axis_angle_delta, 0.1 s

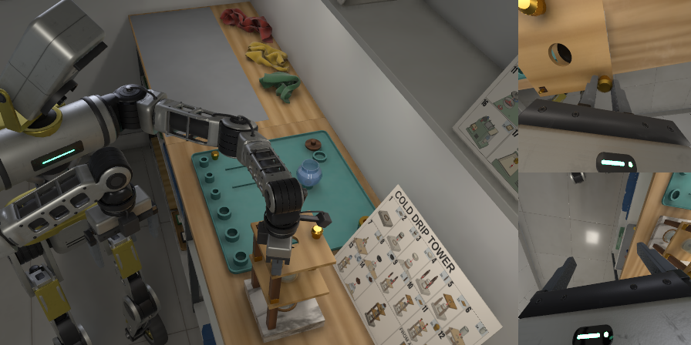R 403 4 361, 0 0 -100, 0 100 0, 110. L 581 251 288, 0 0 -100, 71 -71 0, 25. Base. Camera 1059 -234 1205, -54 48 -69, 63 77 4

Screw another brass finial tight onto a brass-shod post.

right position: 0.0 0.0 0.0
left position: 0.0 0.0 -0.4; rotation: 0.00 0.00 -1.00 4.0; gripper: 0.0
base: 0.0 0.0 0.0
